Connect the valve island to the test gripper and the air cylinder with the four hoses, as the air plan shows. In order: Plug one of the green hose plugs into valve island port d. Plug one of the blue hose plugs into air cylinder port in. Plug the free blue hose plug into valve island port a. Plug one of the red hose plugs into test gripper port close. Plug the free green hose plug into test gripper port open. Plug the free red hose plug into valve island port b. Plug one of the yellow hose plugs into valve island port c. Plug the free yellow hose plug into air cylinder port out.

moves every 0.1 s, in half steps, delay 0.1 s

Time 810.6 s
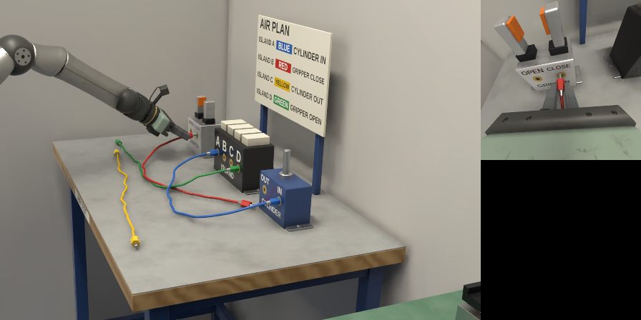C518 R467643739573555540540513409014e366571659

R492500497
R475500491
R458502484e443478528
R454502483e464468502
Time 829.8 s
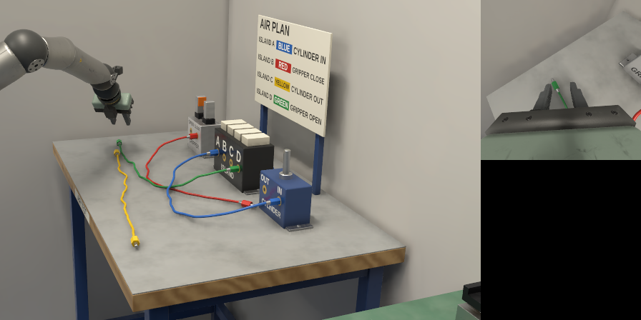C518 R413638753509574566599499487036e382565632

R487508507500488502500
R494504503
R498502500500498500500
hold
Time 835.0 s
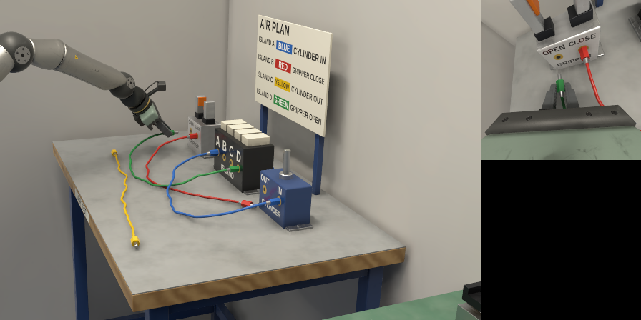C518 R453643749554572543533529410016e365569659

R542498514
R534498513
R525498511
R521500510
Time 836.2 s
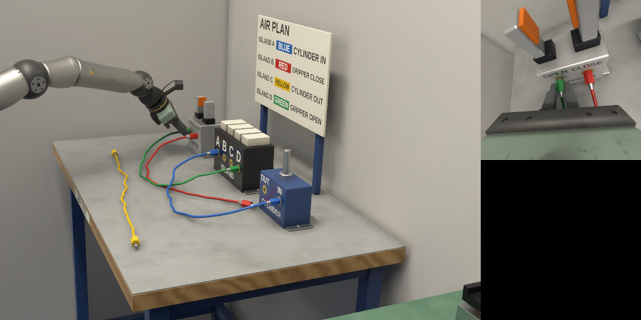C518 R464643753553572544533530410016e373586661

R525500509
hold
hold
hold
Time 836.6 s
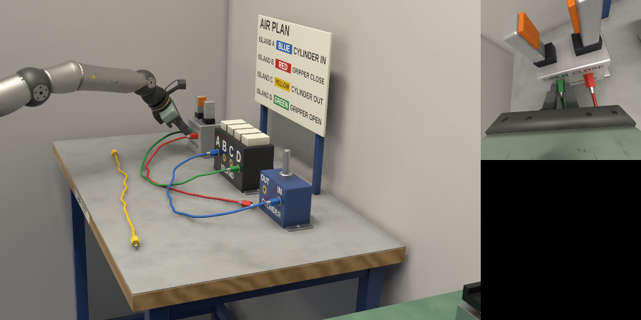C518 R465643753552573544533530410015e374591662

R506500503
R498500498
R496500496
hold
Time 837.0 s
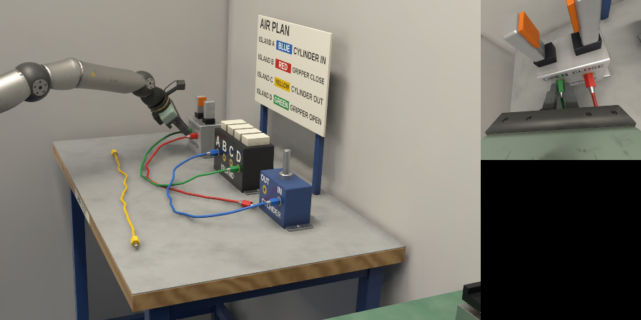C518 R465643753554572545534530411015e374588661

hold
R498500496498502500516
hold
hold
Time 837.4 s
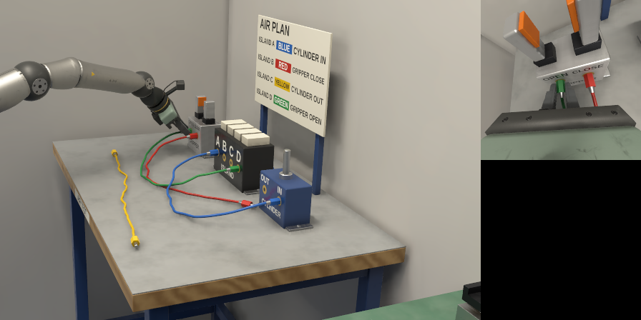C518 R465643753554572544533530411030e374587661

hold
hold
hold
R496494496
R489484491
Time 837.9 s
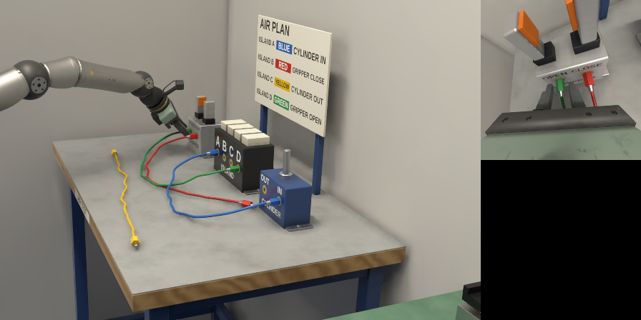C518 R465643753554572544533530410031e373587661

R482470482500502500500
R479464472498506500500
R481460456496508500500
R492462441494510499500
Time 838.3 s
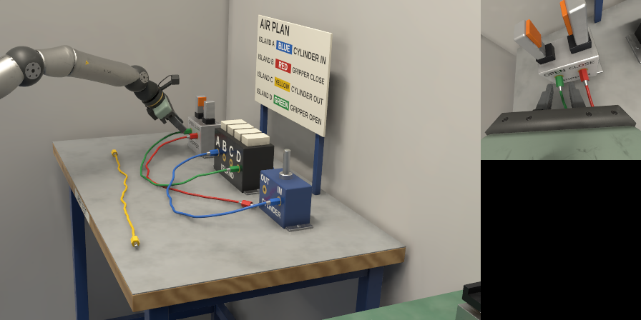C518 R462639750555572543532530410031e370576659

R508474427494514499500
R523488417492514499500
R536496408492514501500
R544500405492516501500
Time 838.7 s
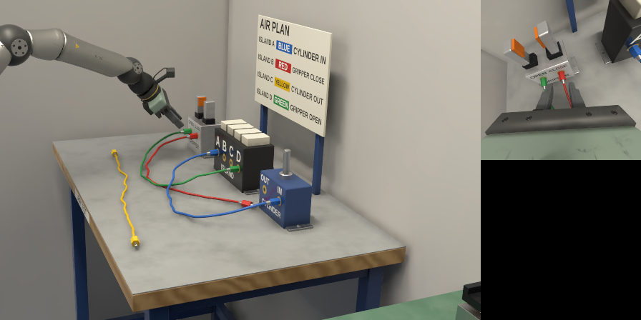C518 R463632733560573533523525406031e365563653

R546502405492516499500
R544502405492514499503
R544502405494514499500
R546502405494516499500
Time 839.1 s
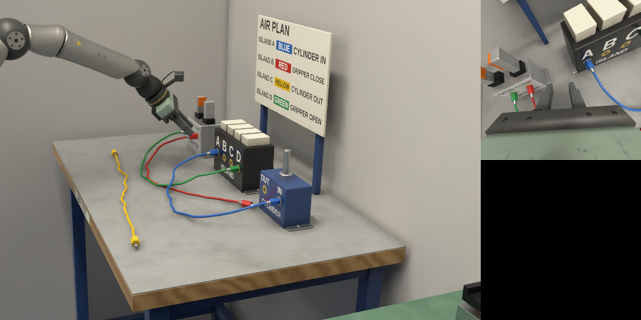C518 R473632712563574522512519403034e367559647

R544502403492516499500
R544502403492514499500
R544502405492514499500e521500472
R544504405492514499500
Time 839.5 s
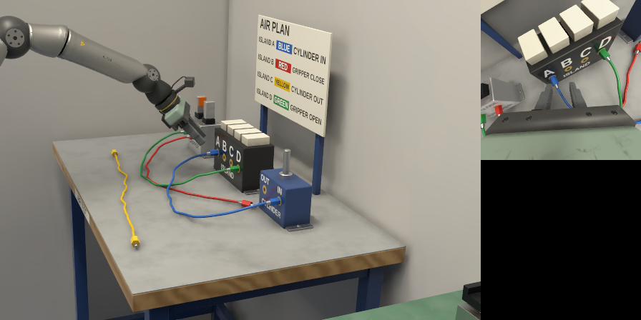C518 R483632690566575511501514401034e370558642

R544504403492514499500
R542502403492516499500
R542504405494516499500
R544506407494514499500
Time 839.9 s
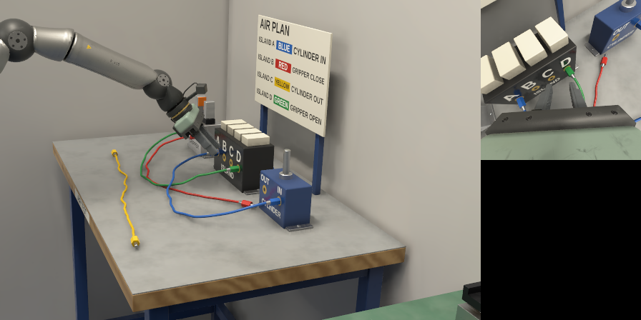C518 R491633672567574501491509401034e375559637

R542514407492514499500
R541520409492514499500
R534522422494512499500
R529524435496512498500
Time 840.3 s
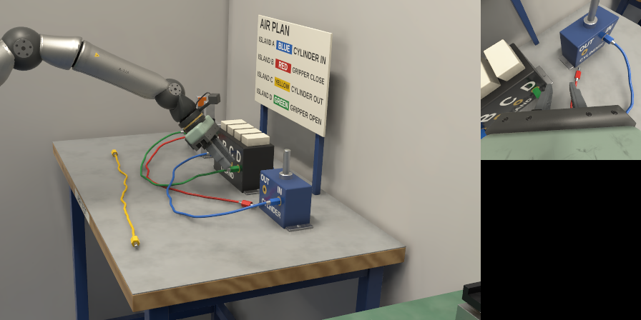C518 R502636648567574488479503402034e380563632

R519518456496508500500
R513512472498504500500
R506504485
hold
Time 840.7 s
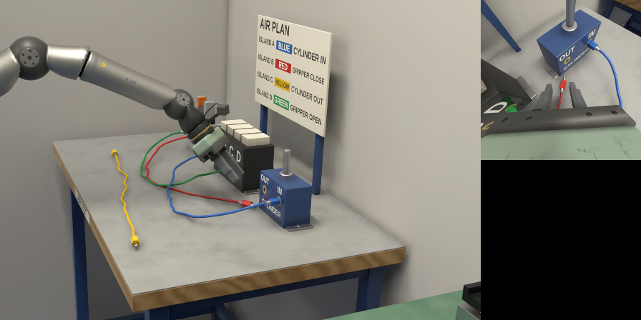C518 R507640637566573482473500404034e384568630

hold
hold
R504512500498502500500
R508526497
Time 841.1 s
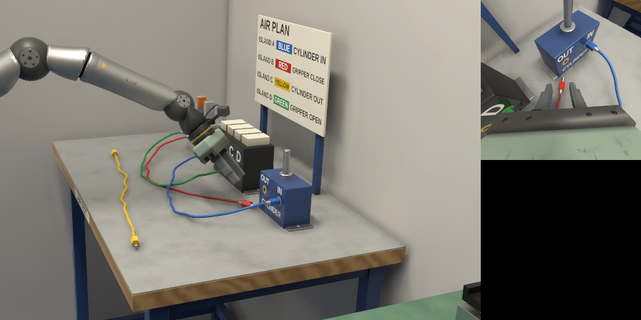C518 R507640637566573481473500404034e384568630

R516544496500504500500
R517554494
R516554496500502500500
R512542497
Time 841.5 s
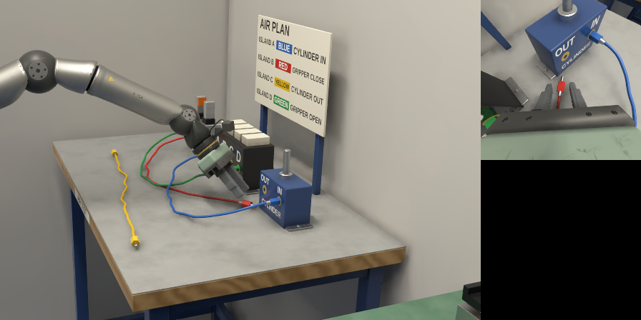C518 R510651636565573479470500405034e388575631

R508528497
R506518497
hold
R500502500500502500500
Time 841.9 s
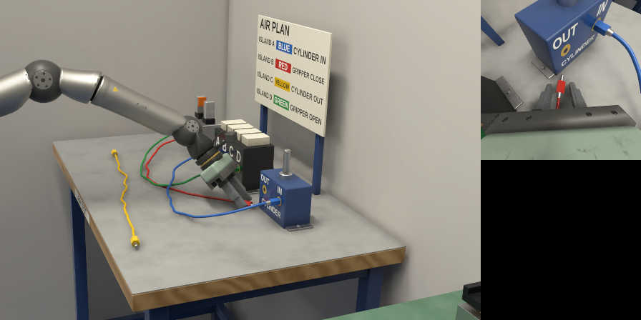C518 R512656635565573479470500405034e391581631

R498502500500502500466
R500502500
hold
hold
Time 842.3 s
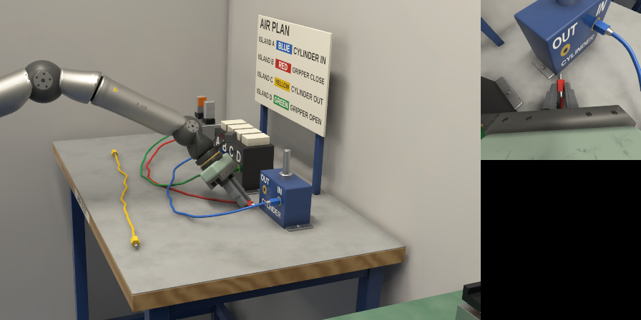C518 R512656635565573479469500405015e391581631

hold
hold
R500494500500496500500
R498484502500494500500
R493468509502490500500
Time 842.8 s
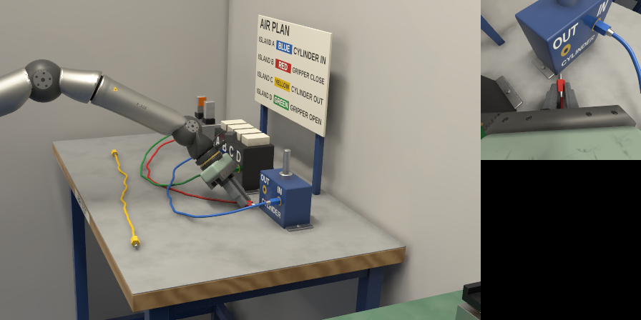C518 R512655635565573480471500404015e390581631

R486458520502484500500
R473450531500478500500
R460446544500474502500
R448450556502472502500
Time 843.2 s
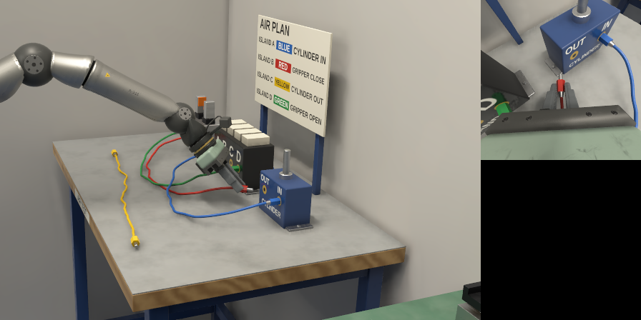C518 R507646641568573489485500401015e387571629

R440460563502472502500
R435472571500470502500
R436482575500470502500
R436494575502470500500
